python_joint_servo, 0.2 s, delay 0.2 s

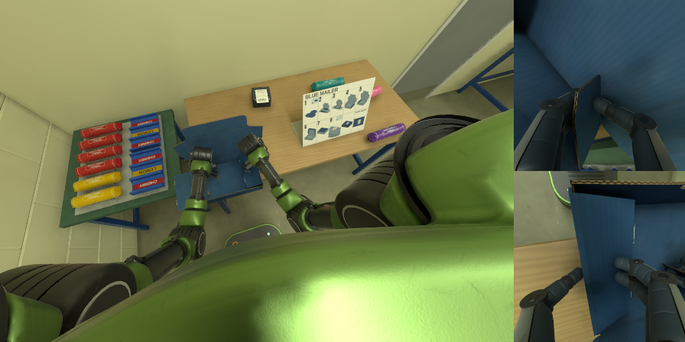R joints -18 1 100 -26 -109 -78, 451 -116 76, 0 25 -97, 2 97 25, 43, tips 0 -31 144, 12 30 146, -12 29 146. L joints -17 8 84 -16 -105 -30, 525 106 26, 33 -17 -93, -62 70 -35, 0, tips 0 -1 138, 12 -13 147, -12 -12 146. Torso joints 710. Base. Camera 89 -18 893, 39 -12 -91, -30 -95 0
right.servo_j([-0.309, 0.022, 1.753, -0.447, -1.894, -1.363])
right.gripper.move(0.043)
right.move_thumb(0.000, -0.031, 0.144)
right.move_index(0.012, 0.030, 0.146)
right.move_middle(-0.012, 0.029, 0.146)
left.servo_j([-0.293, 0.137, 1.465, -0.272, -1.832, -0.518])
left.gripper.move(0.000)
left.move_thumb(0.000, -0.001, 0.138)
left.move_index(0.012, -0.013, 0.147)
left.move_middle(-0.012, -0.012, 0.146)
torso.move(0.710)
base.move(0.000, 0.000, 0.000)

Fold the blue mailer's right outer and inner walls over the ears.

right.servo_j([-0.447, 0.078, 1.631, -0.683, -1.970, -1.293])
right.gripper.move(0.015)
right.move_thumb(0.000, -0.017, 0.142)
right.move_index(0.012, 0.019, 0.145)
right.move_middle(-0.012, 0.019, 0.145)
left.servo_j([-0.292, 0.142, 1.450, -0.270, -1.829, -0.520])
left.move_thumb(0.000, -0.009, 0.134)
left.move_index(0.012, 0.005, 0.139)
left.move_middle(-0.012, 0.002, 0.141)
